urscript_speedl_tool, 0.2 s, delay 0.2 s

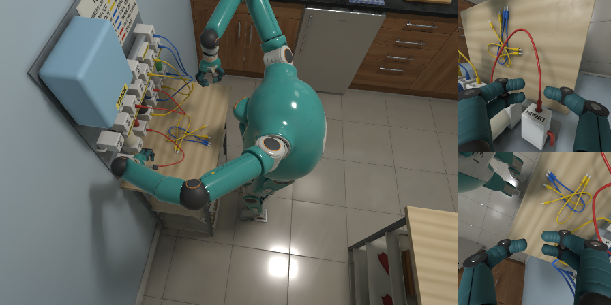R -83 992 905, -3 100 -2, -94 -4 -35, 20, tips 0 -19 130, 12 18 131, -12 18 131. L -333 1089 544, 13 87 47, -13 49 -86, 26, tips 0 22 129, 12 -21 130, -12 -21 130. Base. Camera 2109, 0 88 48, 100 0 0

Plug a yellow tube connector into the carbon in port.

speedl(in_tool([0.019, -0.002, 0.096, 0.02, -0.02, 0.66]), a=5) # right
rq_move(214) # right
set_thumb([0.000, 0.000, 0.000]) # right
set_index([0.000, 0.000, 0.000]) # right
set_middle([0.000, 0.000, 0.000]) # right
speedl(in_tool([0.081, -0.005, -0.016, 0.32, 0.27, -0.43]), a=5) # left
rq_move(202) # left
set_thumb([0.000, 0.000, 0.000]) # left
set_index([0.000, 0.000, 0.000]) # left
set_middle([0.000, 0.000, 0.000]) # left
set_base([0.000, 0.000, 0.00])
